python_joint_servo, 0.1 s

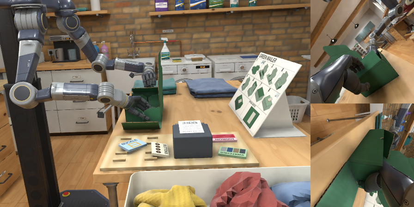R joints 84 26 -97 86 71 -40 -120, 515 -171 880, 75 -3 -66, 3 100 -1, 0, tips 12 38 124, 20 50 125, 4 50 124, -13 49 121, -27 49 109. L joints 40 37 -57 54 112 -79 -108, 506 83 946, 15 -66 -74, 4 75 -66, 46, tips 15 -16 124, 21 -77 125, 3 -78 125, -13 -78 122, -27 -80 109. Torso joints 695. Base. Camera 627 -1327 1283, -6 96 -28, 100 5 -5
right.servo_j([1.467, 0.446, -1.690, 1.501, 1.238, -0.697, -2.087])
right.gripper.move(0.000)
right.move_thumb(0.012, 0.038, 0.124)
right.move_index(0.020, 0.050, 0.125)
right.move_middle(0.004, 0.050, 0.124)
right.move_ring(-0.013, 0.049, 0.121)
right.move_little(-0.027, 0.049, 0.109)
left.servo_j([0.698, 0.646, -0.991, 0.945, 1.951, -1.381, -1.883])
left.gripper.move(0.046)
left.move_thumb(0.015, -0.016, 0.124)
left.move_index(0.021, -0.077, 0.125)
left.move_middle(0.003, -0.078, 0.125)
left.move_ring(-0.013, -0.078, 0.122)
left.move_little(-0.027, -0.080, 0.109)
torso.move(0.695)
base.move(0.000, 0.000, 0.000)

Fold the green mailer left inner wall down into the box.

right.servo_j([1.462, 0.441, -1.683, 1.449, 1.311, -0.691, -2.188])
right.move_thumb(0.018, 0.066, 0.111)
right.move_index(0.019, 0.031, 0.117)
right.move_middle(0.005, 0.044, 0.121)
right.move_ring(-0.012, 0.046, 0.119)
right.move_little(-0.027, 0.048, 0.109)
left.servo_j([0.648, 0.656, -1.006, 0.923, 1.958, -1.350, -1.898])
left.gripper.move(0.047)
left.move_thumb(0.015, -0.015, 0.124)
left.move_index(0.021, -0.078, 0.125)
left.move_ring(-0.012, -0.077, 0.122)
left.move_little(-0.028, -0.080, 0.109)
torso.move(0.694)
